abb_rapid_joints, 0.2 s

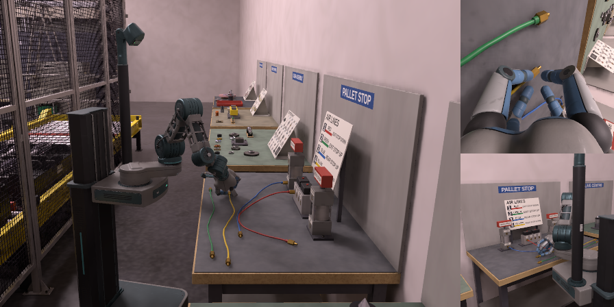R joints -32 74 36 122 -54 43 -52, 485 124 38, 4 76 -65, 73 43 54, 28, tips 0 -23 158, 23 0 157, 0 24 158, -24 0 158. Torso joints 578. Base. Camera 891 -1670 670, -21 95 -24, 97 22 1
MoveAbsJ [-32.2,73.8,36.0,121.8,-54.3,43.3,-52.2], vmax, fine, tool0;
g_MoveTo 27.9;
Set_thumb [0.0,-23.3,157.5];
Set_index [23.2,0.0,157.3];
Set_middle [0.0,23.6,157.6];
Set_ring [-23.8,0.0,157.6];
Set_torso [578.4];
Set_base [0.0,0.0,0.0];

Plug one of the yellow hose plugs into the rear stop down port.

MoveAbsJ [-33.4,74.0,36.1,122.8,-53.4,41.9,-52.8], vmax, fine, tool0;
g_MoveTo 28.5;
Set_thumb [0.0,-23.2,157.4];
Set_index [23.0,0.0,157.1];
Set_middle [0.0,23.7,156.9];
Set_ring [-23.7,0.0,157.0];
Set_base [-0.1,0.0,0.0];
